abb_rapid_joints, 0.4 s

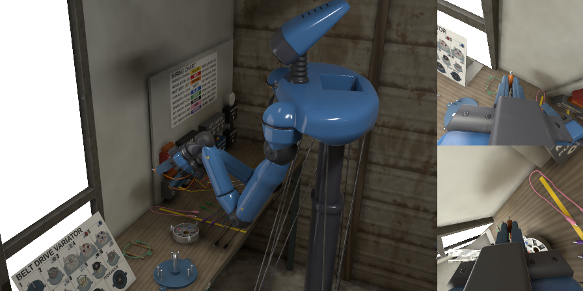R joints -6 -2 127 9 -81 58, 532 -138 187, 67 21 -71, -52 -56 -65, 10. L joints -33 19 132 -27 -101 16, 546 36 352, 80 2 -59, 3 -100 0, 10. Torso joints 713. Base. Camera 103 1766 1256, 11 -91 -41, -99 -12 1
T_ROB_R: MoveAbsJ [-5.7,-2.1,127.3,8.5,-81.5,58.1], vmax, fine, tool0;
T_ROB_R: g_MoveTo 10.4;
T_ROB_L: MoveAbsJ [-32.6,19.0,131.7,-27.3,-101.1,16.2], vmax, fine, tool0;
T_ROB_L: g_MoveTo 10.5;
Set_torso [712.9];
Set_base [0.0,0.0,0.0];

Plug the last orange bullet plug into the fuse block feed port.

T_ROB_R: MoveAbsJ [-6.8,-0.8,129.3,3.8,-86.3,45.6], vmax, fine, tool0;
T_ROB_R: g_MoveTo 0.5;
T_ROB_L: MoveAbsJ [-30.6,15.8,131.4,-24.1,-101.0,16.8], vmax, fine, tool0;
T_ROB_L: g_MoveTo 0.0;
